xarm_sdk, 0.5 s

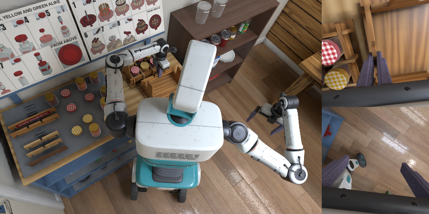R 190 -484 1008, 0 0 -100, -50 -86 0, 128. L 551 76 916, 0 -1 -100, -82 -57 1, 8. Base. Camera -311 116 2054, 48 -5 -88, 4 -100 8
right.set_servo_cartesian([190.4, -484.0, 1008.2, -179.8, 0.0, -30.2])
right.set_gripper_position(850)
left.set_servo_cartesian([551.2, 76.1, 915.9, 179.6, -0.1, -55.6])
left.set_gripper_position(52)
base.move(0.0, 0.0, 0.0)

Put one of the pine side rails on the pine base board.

left.set_servo_cartesian([550.4, 75.8, 904.3, 179.7, -0.1, -55.5])
left.set_gripper_position(3)
